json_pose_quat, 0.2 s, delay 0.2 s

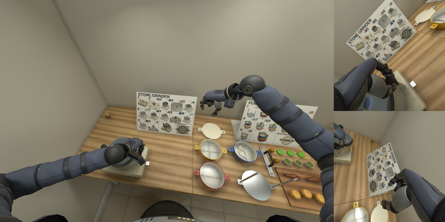R 531 -199 377, 0 0 -100, 70 71 0, 27, tips 14 18 124, 15 75 126, 6 44 74, -10 40 66, -22 39 60. L 408 152 174, -1 0 -100, -95 32 0, 17, tips 18 -31 124, 25 -61 125, 6 -65 125, -10 -43 56, -22 -41 51. Base. Head 0 49. Camera 128 1 830, 66 0 -75, 0 -100 0
{"right": {"position": [0.531, -0.199, 0.377], "rotation": [0.000, -0.380, -0.925, 0.002], "gripper": 0.027, "thumb": [0.014, 0.018, 0.124], "index": [0.015, 0.075, 0.126], "middle": [0.006, 0.044, 0.074], "ring": [-0.010, 0.040, 0.066], "little": [-0.022, 0.039, 0.060]}, "left": {"position": [0.408, 0.152, 0.174], "rotation": [0.003, 0.584, -0.812, -0.001], "gripper": 0.017, "thumb": [0.018, -0.031, 0.124], "index": [0.025, -0.061, 0.125], "middle": [0.006, -0.065, 0.125], "ring": [-0.010, -0.043, 0.056], "little": [-0.022, -0.041, 0.051]}, "base": [0.000, 0.000, 0.000], "head": [0.001, 0.850]}

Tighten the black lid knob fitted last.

{"right": {"thumb": [0.014, 0.017, 0.124], "ring": [-0.010, 0.040, 0.065], "little": [-0.022, 0.040, 0.059]}, "left": {"position": [0.408, 0.151, 0.175], "rotation": [0.004, 0.534, -0.845, 0.000], "gripper": 0.002, "thumb": [0.015, -0.061, 0.111], "index": [0.021, -0.045, 0.119], "middle": [0.006, -0.051, 0.119], "ring": [-0.010, -0.042, 0.056], "little": [-0.021, -0.041, 0.051]}, "head": [-0.001, 0.848]}
